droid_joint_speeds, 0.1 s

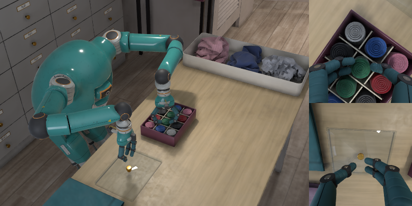R joints 108 97 -72 113 104 -90 -47, 456 -342 108, 1 0 -100, 0 100 0, 19, tips 0 -18 145, 12 17 147, -12 17 147. L joints 113 44 -74 104 -96 77 -67, 499 -29 49, 17 -21 -96, -88 -47 -5, 35, tips 0 29 129, 12 -19 131, -12 -27 130. Torso joints 380. Base. Camera 1045 -1312 1262, -34 71 -62, 91 41 -2

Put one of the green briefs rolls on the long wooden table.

[0.00, 0.01, 0.00, 0.01, 0.00, 0.00, 0.00, 0.85, 0.000, 0.000, 0.000, 0.000, 0.000, 0.000, 0.000, 0.000, 0.000, 0.03, 0.00, 0.02, 0.00, 0.02, 0.02, 0.01, 0.84, 0.000, 0.000, 0.000, 0.000, 0.000, 0.000, 0.000, 0.000, 0.000, 0.000, 0.000, 0.000, 0.00]
